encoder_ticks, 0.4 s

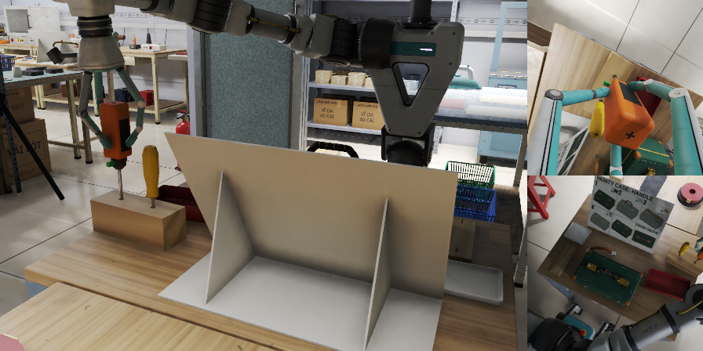R joints 115 40 -113 35 -74 100 -5, 692 -439 974, -9 0 -100, -100 3 9, 35, tips 0 -15 196, 26 13 199, -22 15 199. Torso joints 255. Camera 1371 243 1222, -84 -43 -32, -46 89 1
3361,2504,767,2452,1202,3190,1988,35,0,-15,196,26,13,199,-22,15,199,255

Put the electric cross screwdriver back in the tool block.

3351,2512,769,2466,1202,3178,1995,20,0,11,187,-13,-7,184,14,-7,184,255
